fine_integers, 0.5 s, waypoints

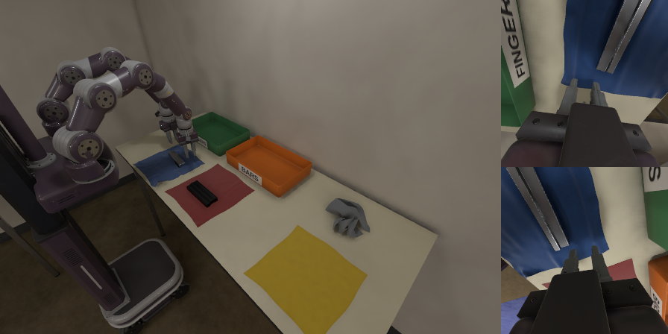R 477 -73 66, -3 0 -100, 97 -25 -3, 28. L 483 113 65, -3 -1 -100, -100 0 3, 28. Base. Camera 32 -1020 760, 53 58 -62, 73 -69 -3
47694,-7293,6554,-24632,-19167,417,2777,48341,11306,6520,22068,-22016,-225,2756,0,0,0

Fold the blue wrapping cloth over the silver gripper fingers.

50602,-6893,4639,-21924,-22039,441,2777,51482,11089,4518,22008,-21947,-463,2756,16,-4,-1
